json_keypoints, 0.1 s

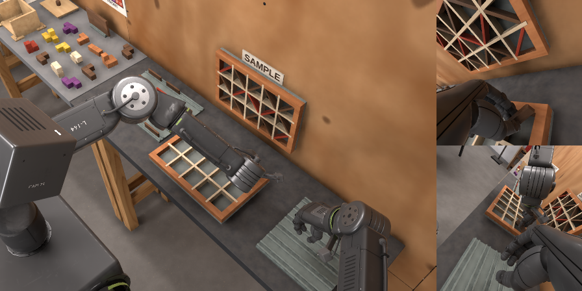R 500 -253 130, 0 0 -100, 17 99 0, 14, tips 13 26 104, 20 53 105, 5 53 105, -9 33 55, -17 33 50. L 583 -16 43, 14 1 -99, -69 -72 -11, 1, tips 13 -33 104, 20 -46 105, 6 -46 106, -9 -36 47, -19 -36 43. Base. Camera 41 -435 995, 45 45 -78, 71 -70 0
{"right": {"points": [500.1, -253.8, 250.4, 496.9, -270.2, 130.3, 502.6, -236.7, 130.4], "thumb": [13.0, 26.2, 104.4], "index": [19.5, 52.6, 105.0], "middle": [5.3, 52.8, 104.8], "ring": [-8.5, 33.4, 55.2], "little": [-17.4, 32.8, 50.0]}, "left": {"points": [566.4, -17.7, 161.9, 575.8, -23.6, 41.9, 590.3, -8.4, 44.2], "thumb": [12.7, -32.6, 104.5], "index": [19.9, -46.2, 105.2], "middle": [6.2, -46.4, 105.8], "ring": [-8.8, -36.4, 47.0], "little": [-18.5, -35.6, 42.9]}, "base": [0.0, 0.0, 0.000]}

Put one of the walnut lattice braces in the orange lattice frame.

{"right": {"points": [500.0, -253.7, 250.4, 496.8, -270.3, 130.4, 502.6, -236.5, 130.4], "thumb": [13.1, 26.0, 104.5], "index": [19.1, 52.4, 105.0], "ring": [-8.6, 33.5, 54.8], "little": [-17.7, 32.8, 50.3]}, "left": {"points": [565.5, -19.5, 157.3, 572.7, -20.9, 37.1, 586.6, -6.7, 39.4], "thumb": [13.7, -46.9, 99.4], "index": [18.3, -39.7, 102.2], "middle": [4.6, -39.5, 101.9], "ring": [-9.0, -35.8, 46.5], "little": [-18.2, -35.6, 43.0]}}
